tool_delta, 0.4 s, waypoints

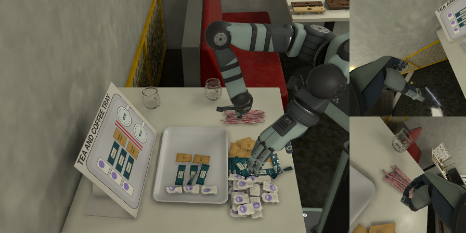R 189 1007 1097, 0 100 0, 21 0 98, 0, tips 14 34 90, 16 43 91, 6 38 54, -8 36 48. L 165 608 530, 0 100 0, 91 0 42, 81, tips 13 10 103, 18 -89 104, 3 -89 105, -11 -90 102. Base. Camera 1065, -5 66 75, 100 7 0

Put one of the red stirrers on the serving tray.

R532516509500500500506t500491501i498511501m500499507r500499505 L500500500500500500500 B500500500
